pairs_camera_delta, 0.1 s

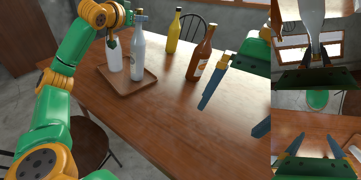R 170 48 229, 0 73 68, -78 -43 46, 80. L 22 -272 471, 54 -40 74, -83 -38 40, 25. Camera 404, 0 -73 -69

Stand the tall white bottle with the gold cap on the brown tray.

R: position x=+0 y=+1 z=-1 | L: position x=+0 y=+4 z=+2 rotation rx=-0.2 ry=-0.1 rz=+0.3 grip=-25
